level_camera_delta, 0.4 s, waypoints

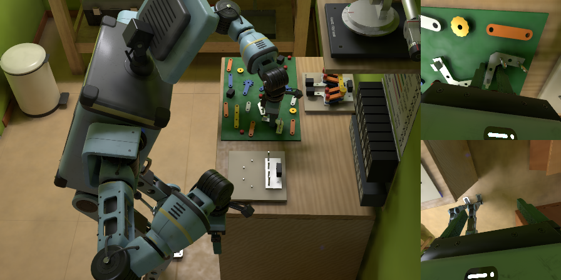R -45 1342 803, 0 100 0, -5 0 -100, 110. L 154 1541 1388, 0 100 0, -24 0 -97, 27. Base. Camera 1563, -4 76 64, 100 5 0

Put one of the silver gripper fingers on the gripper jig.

R500500500 L500500500500500500473 B500500500
